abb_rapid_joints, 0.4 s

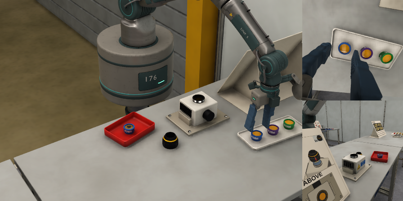R joints -12 59 69 0 53 18, 707 143 62, 0 0 -100, 10 99 0, 57. Torso joints 255. Base. Camera 1738 -910 1082, -73 42 -54, 50 86 -1
MoveAbsJ [-12.0,58.5,68.8,-0.1,52.5,17.8], vmax, fine, tool0;
g_MoveTo 57.4;
Set_torso [255.0];
Set_base [0.0,0.0,0.0];

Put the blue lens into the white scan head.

MoveAbsJ [-11.9,59.3,69.3,-0.1,51.3,17.7], vmax, fine, tool0;
g_MoveTo 54.4;
Set_base [-0.1,0.1,0.0];
